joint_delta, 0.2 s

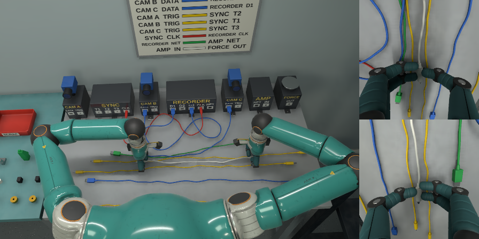R joints 76 106 -51 131 97 -76 50, 386 -344 809, 0 0 -100, 100 -1 0, 5, tips 0 -12 129, 12 8 130, -12 10 131. L joints 105 54 -67 125 88 -94 94, 393 78 807, 0 0 -100, -100 1 0, 5, tips 0 13 129, 12 -9 130, -12 -10 130. Torso joints 347. Base. Camera -201 -72 1913, 58 0 -81, -4 -100 -3

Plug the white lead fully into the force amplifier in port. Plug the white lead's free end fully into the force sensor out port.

R515504513500520480500495t500503499i500498499m500497499 L522500502496524496503495t500494497i500504498m500505498 B500500500
